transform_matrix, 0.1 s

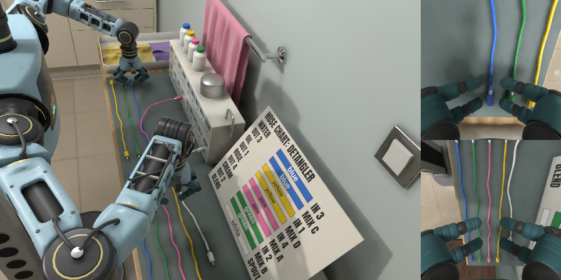R 363 -261 907, 0 0 -100, 100 0 0, 24, tips 19 -20 109, 19 20 109, -19 20 109, -19 -20 109. L 373 396 803, -1 -2 -100, -100 1 0, 24, tips 19 20 109, 19 -20 109, -19 -20 109, -19 20 109. Base. Camera 224 -723 1590, 31 65 -69, 93 -34 10
right matrix: 0.001 1.000 0.001 0.363 1.000 -0.001 -0.002 -0.261 -0.002 0.001 -1.000 0.907; gripper: 0.024; thumb: 0.019 -0.020 0.109; index: 0.019 0.020 0.109; middle: -0.019 0.020 0.109; ring: -0.019 -0.020 0.109
left matrix: -0.011 -1.000 -0.005 0.373 -1.000 0.011 -0.016 0.396 0.016 0.005 -1.000 0.803; gripper: 0.024; thumb: 0.019 0.020 0.109; index: 0.019 -0.020 0.109; middle: -0.019 -0.020 0.109; ring: -0.019 0.020 0.109
base: 0.000 0.000 0.000

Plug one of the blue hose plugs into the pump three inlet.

right matrix: 0.001 1.000 0.001 0.362 1.000 -0.001 -0.001 -0.261 -0.001 0.001 -1.000 0.907; index: 0.019 0.021 0.109; middle: -0.019 0.021 0.109; ring: -0.019 -0.021 0.109
left matrix: -0.011 -1.000 -0.003 0.374 -1.000 0.011 -0.015 0.397 0.015 0.003 -1.000 0.797
